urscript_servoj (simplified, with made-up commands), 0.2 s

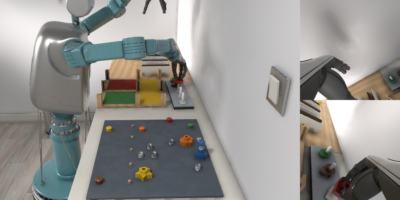R joints 122 42 -112 95 85 -42 28, 633 -167 102, 4 2 -100, 86 50 4, 17, tips 15 29 124, 21 61 126, 4 59 126. L joints 128 12 -55 73 66 -115 51, 562 81 413, 0 0 -100, -100 0 0, 96, tips 15 12 123, 21 -106 124, 4 -106 125. Torso joints 183. Base. Camera 103 -1614 652, 23 88 -41, 97 -25 0
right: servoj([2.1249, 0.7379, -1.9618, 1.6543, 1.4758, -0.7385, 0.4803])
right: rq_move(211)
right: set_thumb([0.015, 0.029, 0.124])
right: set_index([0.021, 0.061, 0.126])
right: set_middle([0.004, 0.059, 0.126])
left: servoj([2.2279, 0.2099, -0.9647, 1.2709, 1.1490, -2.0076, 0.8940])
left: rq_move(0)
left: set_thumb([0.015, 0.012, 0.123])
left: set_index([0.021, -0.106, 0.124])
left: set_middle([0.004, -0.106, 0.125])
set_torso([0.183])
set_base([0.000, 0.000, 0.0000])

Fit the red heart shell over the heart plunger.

right: servoj([2.1219, 0.7397, -1.9623, 1.6553, 1.4718, -0.7357, 0.4818])
right: rq_move(251)
right: set_thumb([0.015, 0.035, 0.123])
right: set_index([0.021, 0.057, 0.124])
right: set_middle([0.004, 0.057, 0.125])
set_base([0.000, 0.000, -0.0001])
